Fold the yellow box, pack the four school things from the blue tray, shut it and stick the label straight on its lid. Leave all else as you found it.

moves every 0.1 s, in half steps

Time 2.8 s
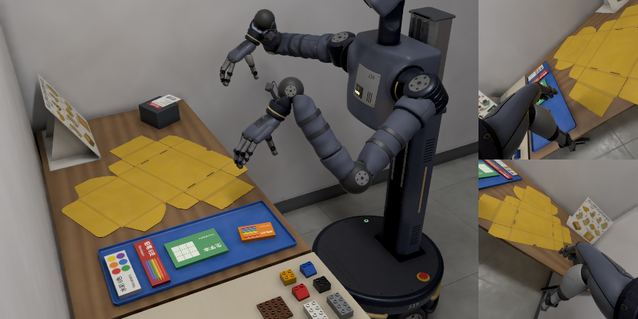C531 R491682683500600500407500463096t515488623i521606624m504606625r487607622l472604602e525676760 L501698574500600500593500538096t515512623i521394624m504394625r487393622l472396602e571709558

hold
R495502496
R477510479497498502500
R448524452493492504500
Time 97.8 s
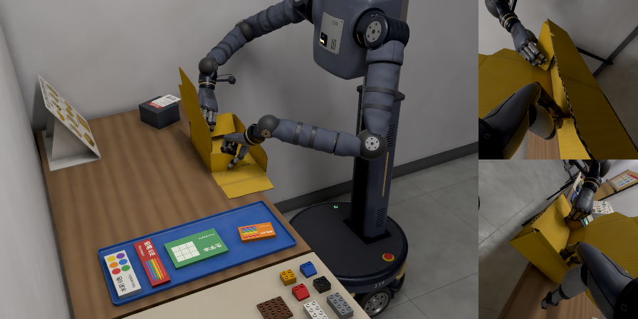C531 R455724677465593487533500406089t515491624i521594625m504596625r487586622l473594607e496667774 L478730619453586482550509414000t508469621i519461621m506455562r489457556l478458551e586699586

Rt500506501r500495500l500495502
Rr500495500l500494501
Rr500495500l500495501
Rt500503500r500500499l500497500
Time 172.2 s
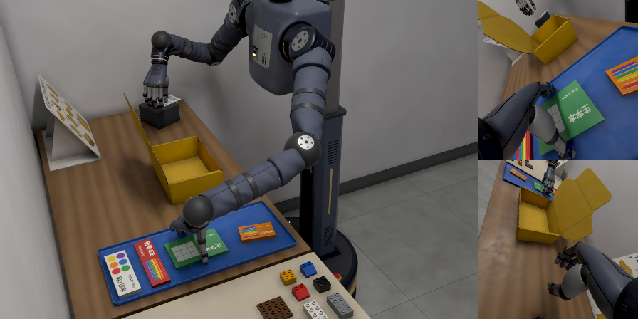C531 R420698675500600500480500402040t515519624i521574626m504574626r488575621l473577609e462683757 L458732518499600502540502408096t515521618i521386619m504385620r488385617l472388597e530669532

hold
hold
L500498500
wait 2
L500498500
L503496501
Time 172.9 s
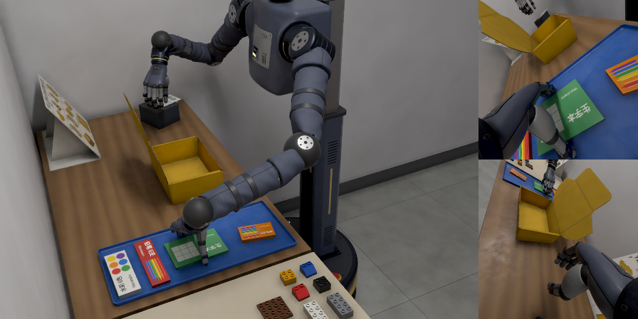C531 R420698675500600500480500402040t515519624i521574626m504574626r488575621l473577609e462683757 L458732518499600502540502408096t515521618i521386619m504385620r488385617l472388597e530670532

hold
hold
hold
Lt500497503i500505503m500504503r500504503l500504503
Lt500496503m500505503r500505503l500505504
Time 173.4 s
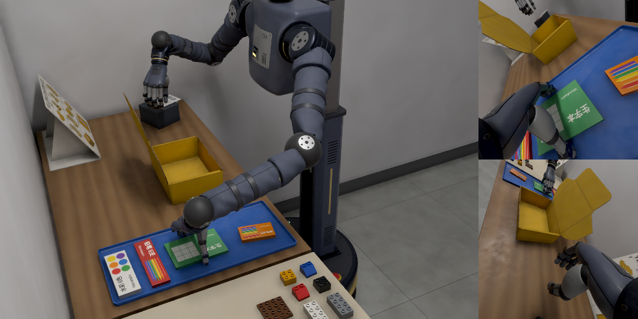C531 R420698675500600500480500402040t515519624i521574626m504574626r488575621l473577609e462683757 L459732518499600502540502408096t515521618i521386620m504386621r488385617l472388597e530670532

Lt500495503i500506503r500505503
Lt500493503i500506503m500506503r500506503l500504503
Li500505503r500505502l500506504
Lt500495502i500502501m500505502r500505501
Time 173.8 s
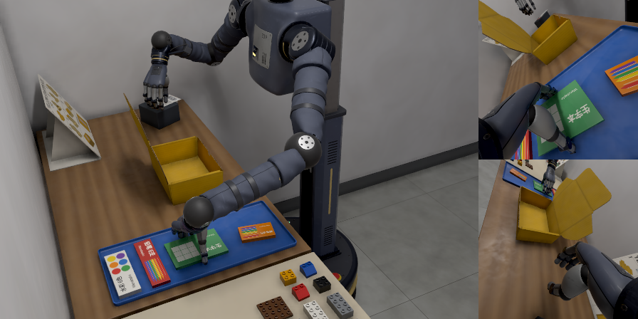C531 R420698675500600500480500402040t515519624i521574626m504574626r488575621l473577609e462683757 L458732518499600502540502408096t515514622i521393624m504393625r488392621l472395602e530670532

Lt500495501i500499499m500505500r499505500l500504502
Lt501500500m500505500r499505500l500504502
Lt500498501i500502501m500499500r500504500l500502501
Lt500493502i500504501m500499500r500502501
